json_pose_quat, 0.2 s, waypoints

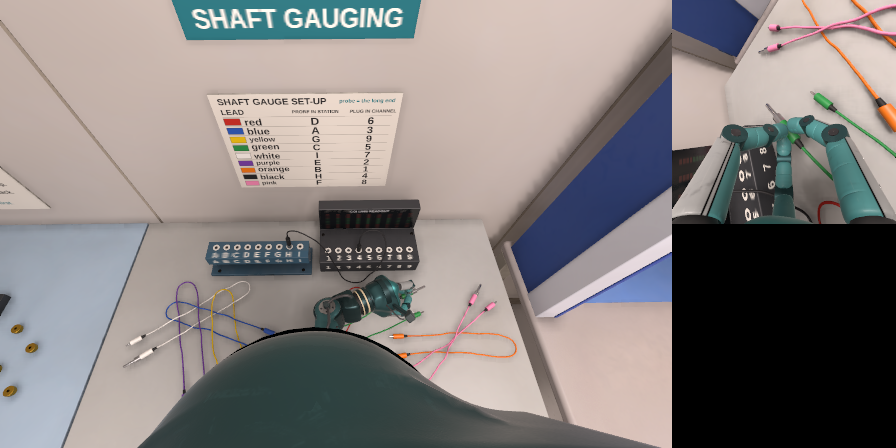R 374 -262 931, 17 -75 -64, -14 62 -77, 4, tips 0 -4 146, 11 6 152, -12 7 151. Base. Camera 100 -14 1728, 55 -11 -83, -20 -98 0
{"arm": {"position": [0.374, -0.262, 0.931], "rotation": [0.046, -0.099, 0.899, -0.423], "gripper": 0.004, "thumb": [0.000, -0.004, 0.146], "index": [0.011, 0.006, 0.152], "middle": [-0.012, 0.007, 0.151]}, "base": [0.000, 0.000, 0.000]}

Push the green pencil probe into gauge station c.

{"arm": {"position": [0.378, -0.261, 0.971], "rotation": [0.047, -0.094, 0.902, -0.419], "gripper": 0.000, "thumb": [0.000, -0.003, 0.146], "index": [-0.004, -0.002, 0.143], "middle": [0.003, -0.002, 0.142]}}
